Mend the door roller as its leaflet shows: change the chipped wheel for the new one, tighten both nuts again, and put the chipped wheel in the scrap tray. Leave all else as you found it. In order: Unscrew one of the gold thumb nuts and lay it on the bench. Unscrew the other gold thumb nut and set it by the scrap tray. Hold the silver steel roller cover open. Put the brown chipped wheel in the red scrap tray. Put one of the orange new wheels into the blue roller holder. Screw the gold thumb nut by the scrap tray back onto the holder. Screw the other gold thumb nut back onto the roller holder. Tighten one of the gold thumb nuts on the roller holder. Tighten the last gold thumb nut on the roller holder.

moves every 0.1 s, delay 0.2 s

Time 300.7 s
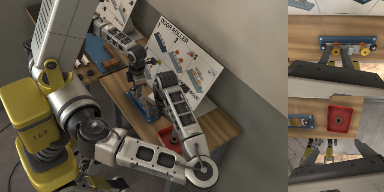C548 R518704404499600500573500431110e538666337 L495729467500600500533500406033e443670517

L500500500500495500500
L500500500500485500500
L500500500500473500500
L500500500500462500500
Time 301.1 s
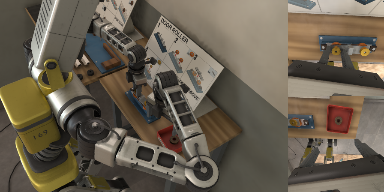C548 R518704404500600500573500431110e538666337 L495729467500600500543500410033e443670517

L501500500500455500500
L500500500500452500500
L500500500500451500500e501501499
L500500500500451500500
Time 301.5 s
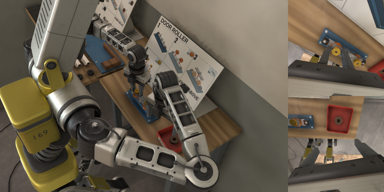C548 R518704404500600500573500431110e538666337 L495729467500600500588500453033e443672517

L500500500500452500500
L500500500500452500500
L500500500500451500500
L500500500500451500500
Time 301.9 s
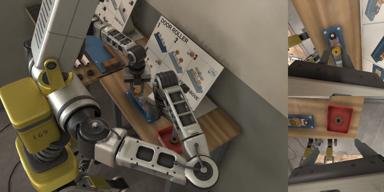C548 R518704404499600500573500431110e538666337 L495729467500600500599500516033e442673517

L499500500500451500500
L500500499500452500500e500502499
L501500500500455500500
L500501500500463500500
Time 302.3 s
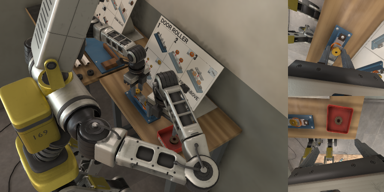C548 R518704404500600500573500431110e538666337 L495729467500600500555500584033e442676517

L499501500500475500500
L500500500500488500500
hold
hold
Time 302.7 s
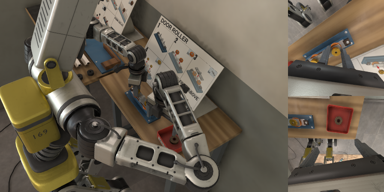C548 R518704404500600500573500431110e538665337 L495729467500600500518500598033e442677516

L500500500500500500497
hold
L500500500500500500497
hold
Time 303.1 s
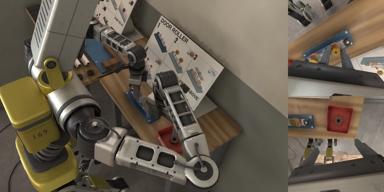C548 R518704404500600500573500431110e538665337 L495729467500600500518500598030e442677516

L500500500500500500497
hold
L500500500500500500497
hold
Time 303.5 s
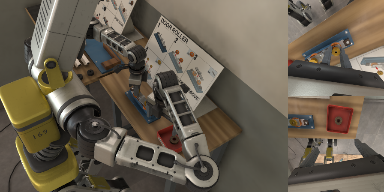C548 R518704404500600500573500431110e538665337 L495729467500600500518500598025e442677516

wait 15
L500500500500503500500
L500500500500509500500
L500500500500513500500
L500500500500515500500
L500500500500515500500
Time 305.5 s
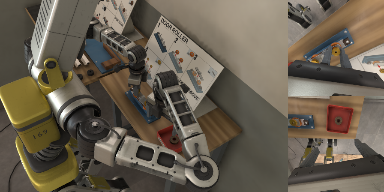C548 R518704404500600500573500431110e538665337 L495729467500600500526500596025e442677516

L500500499500515500500
L500500499500516500500
L500500499500516500500
L500500500500515500500
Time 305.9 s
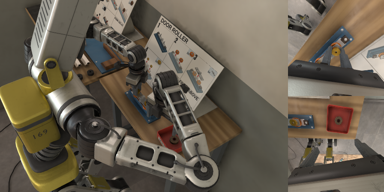C548 R518704404500600500573500431110e538665337 L495729467500600500550500586025e442676516

L500500500500515500500
L500500500500515500500
L500500500500515500500
L500500499500515501500
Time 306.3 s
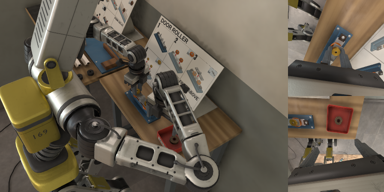C548 R518704404500600500573500431110e538665337 L495729467500600500569500572025e442676517

L500500499500515501500
L500500499500515500500
L500500500499515500500
L500500500499516500500
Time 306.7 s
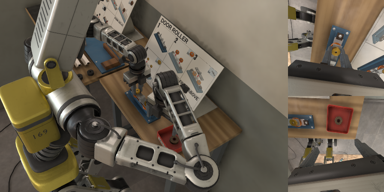C548 R518704404500600500573500431110e538665337 L495729467500600500582500557025e442675516

L500500500500516500500
L500500500500513500500
hold
hold
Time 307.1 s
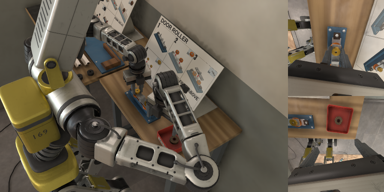C548 R518704404500600500573500431110e538665337 L495729467500600500593500537025e442675517

L500500500500501500500
L500500500500514500500
L500500500500529500500
L500500500500538500500
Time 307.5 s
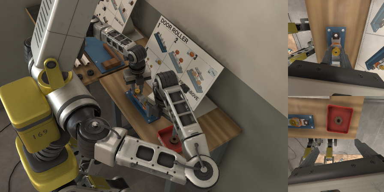C548 R518704404500600500573500431110e538665337 L495729468500600500597500525025e442675517

L500500500500540500500
L500500500500540500500
L500500500500540500500
L500500500500540500500
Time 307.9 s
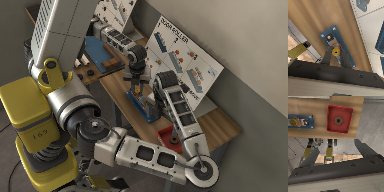C548 R518704404500600500573500431110e538665337 L495729468500600500595500468025e443673517

L500500500500540500500
L500500500500540500500
L500500499500540500500
L500500499500540500500
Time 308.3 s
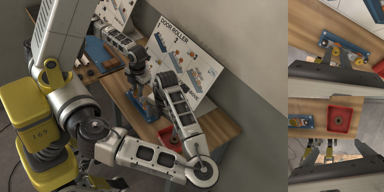C548 R518704404500600500573500431110e538665337 L495729468500600500566500425025e443672517

L500500500500540500500
L500500500500541500500
L500500500500541500500
L500500500500539500500
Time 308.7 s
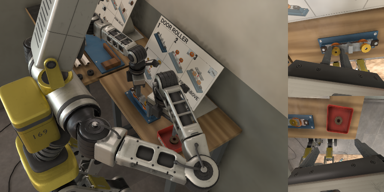C548 R518704404500600500573500431110e538665337 L495729467500600500511500401025e443671517

L500500500500527500500
hold
hold
L500500500500500500515
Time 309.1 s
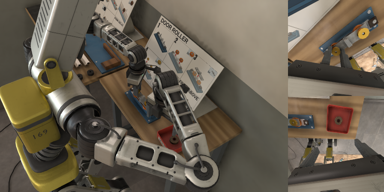C548 R518704404500600500573500431110e538665337 L495729467500600500466500406025e443670517

L500500500500500500514
hold
hold
hold
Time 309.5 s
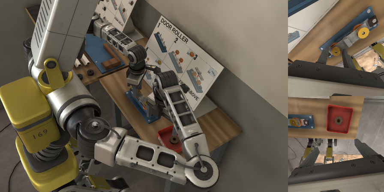C548 R518704404500600500573500431110e538665337 L495729467500600500466500406039e443670517

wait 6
L500500500500496500500
L500500500500487500500
L500500500500480500500
L500500500500478500500
L500500500500477500500
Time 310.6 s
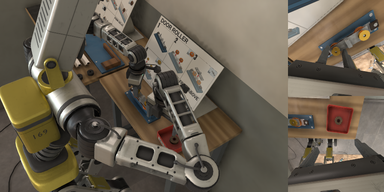C548 R518704404500600500573500431110e538665337 L495729467500600500478500402039e443671517

L500500500500477500500
L499500501500481500500
L499500501500490500500
hold
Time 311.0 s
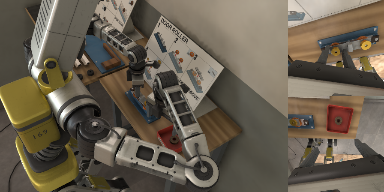C548 R518704404499600500573500431110e538665337 L495729468500600500515500401039e443672517

hold
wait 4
L500500499500500500493
hold
L500500500500500500493
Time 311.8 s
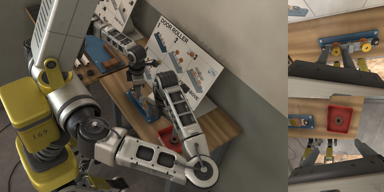C548 R518704404500600500573500431110e538665337 L495729468500600500517500401039e443672517

hold
L500500500500500500493
hold
hold
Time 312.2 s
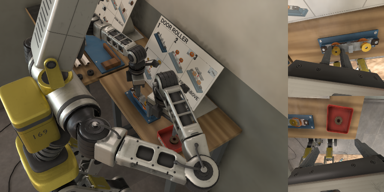C548 R518704404500600500573500431110e538665337 L495729467500600500517500401025e443672517

hold
L500500500500500500493
L500500500500500500504
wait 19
L500500500500501500500
L500500500500505500500
L500500500500509500500
L500500500500509500500
L500500500500507500500
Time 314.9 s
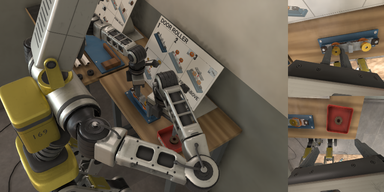C548 R518704404500600500573500431110e538665337 L495729467500600500513500401025e443672517

L500500500500505500500
L500500500500504500500
L500500500500504500500
L500500500500504500500
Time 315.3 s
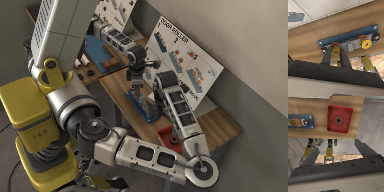C548 R518704404500600500573500431110e538665337 L495729467500600500505500400025e443672517

L500500500500504500500
L500500500500503500500
L500500500500503500500
L500500500500504500500
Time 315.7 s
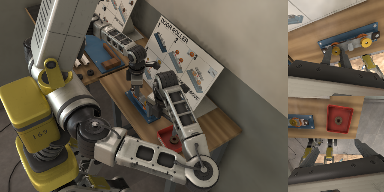C548 R518704404500600500573500431110e538665337 L495729467500600500500500400025e443672517

L500500500500504500500
L500500500500504500500
L500500500500504500500
L500500500500504500500
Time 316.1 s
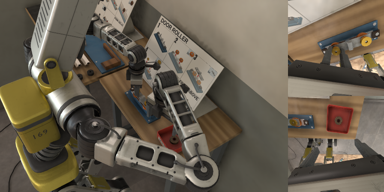C548 R518704404500600500573500431110e538665337 L495729467500600500495500400025e443672517

L500500500500504500500
L500500500500504500500
L500500500500504500500
L500500500500504500500
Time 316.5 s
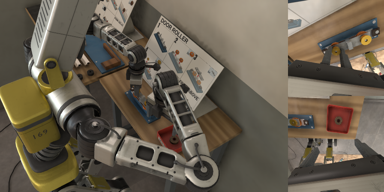C548 R518704404500600500573500431110e538665337 L495729467500600500491500400025e443672517

L500500500500504500500
L500500500500504500500
L500500500500504500500
L500500500500504500500
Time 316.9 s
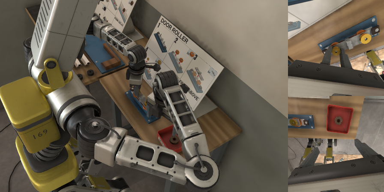C548 R518704404500600500573500431110e538665337 L495729467500600500486500401025e443672517

L500500500500504500500
L500500500500504500500
L500500500500504500500
L500500500500504500500
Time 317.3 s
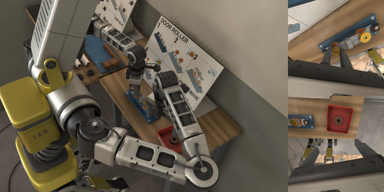C548 R518704404500600500573500431110e538665337 L495729467500600500481500402025e443672517

L500500500500504500500
L500500500500499500500
hold
hold
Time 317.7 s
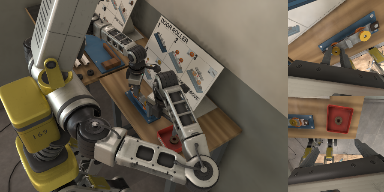C548 R518704404500600500573500431110e538665337 L495729467500600500477500403025e443672517

hold
hold
L500500500500500500514
hold
hold
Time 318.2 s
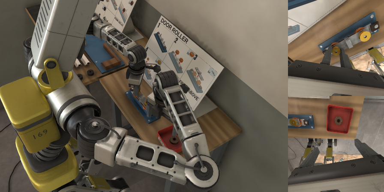C548 R518704404500600500573500431110e538665337 L495729467500600500479500402034e443672517

hold
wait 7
L500500500500497500500
L500500500500491500500
L500500500500486500500
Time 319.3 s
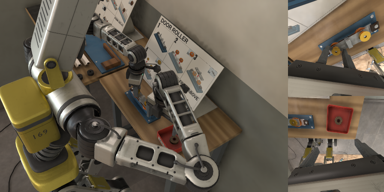C548 R518704404500600500573500431110e538665337 L495729467500600500479500402039e443672517

L500500500500483500500
L500500500500483500500
L500500500500483500500
L500500500500486500500
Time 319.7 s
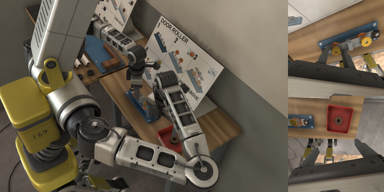C548 R518704404500600500573500431110e538665337 L495729467500600500501500400039e443672517

L500500500500493500500
hold
hold
hold
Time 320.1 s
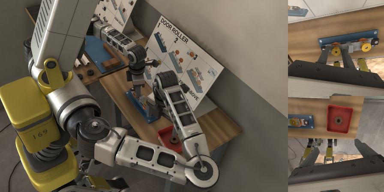C548 R518704404500600500573500431110e538665337 L495729468500600500517500401039e442673517

L501500500
hold
hold
L500500500500500500461
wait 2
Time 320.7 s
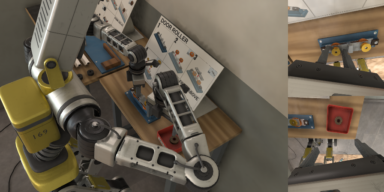C548 R518704404500600500573500431110e538665337 L495729467500600500517500401025e443673517

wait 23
L500500500500501500500
L500500500500505500500
L500500500500509500500
L500500500500509500500
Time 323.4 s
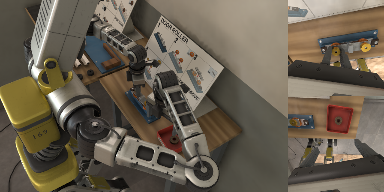C548 R518704404500600500573500431110e538665337 L495729467500600500516500401025e443673517

L500500500500507500500
L500500500500505500500
L500500500500504500500
L500500500500503500500
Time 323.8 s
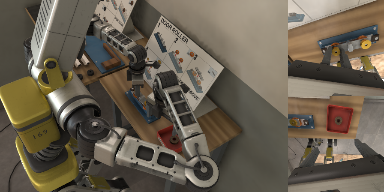C548 R518704404500600500573500431110e538665337 L495729467500600500505500400025e443673517

L500500500500503500500
L500500500500503500500
L499500500500504500500
L499500500500504500500
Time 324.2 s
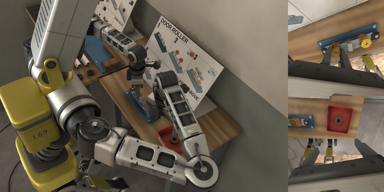C548 R518704404500600500573500431110e538665337 L495729467500600500500500400024e443673517

L500500500500504500500
L500500500500507500500
L500500500500509500500
L500500500500509500500
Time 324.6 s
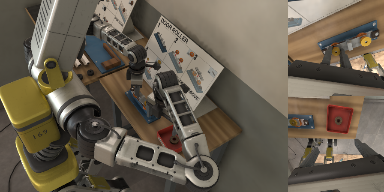C548 R518704404500600500573500431110e538665337 L495729467500600500495500400024e443673517

L500500500500507500500
L500500500500505500500
L500500500500504500500
L500500500500504500500
